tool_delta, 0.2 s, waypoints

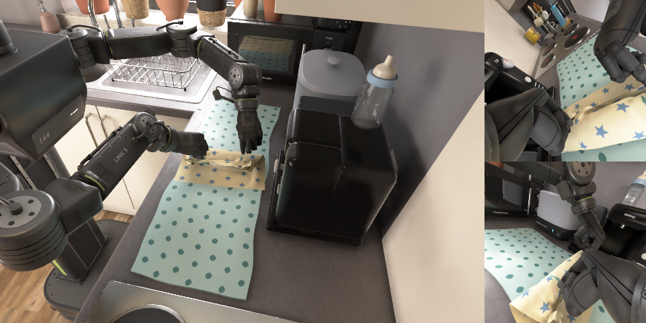R -110 545 617, 9 90 44, 98 -15 11, 0, tips 18 37 67, 14 40 105, 5 37 63, -9 33 56, -19 32 50. L 21 538 609, 1 100 3, -14 -3 99, 0, tips 17 -37 68, 14 -40 105, 5 -36 62, -8 -34 56, -19 -32 50. Camera 615, 2 69 72, 100 -3 0

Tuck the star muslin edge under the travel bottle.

R500503507500498500500t500500500i500500500m500500501r500500500l500500500 L502501507503501508500t500500500i500500500m500500501r499500500l500500500
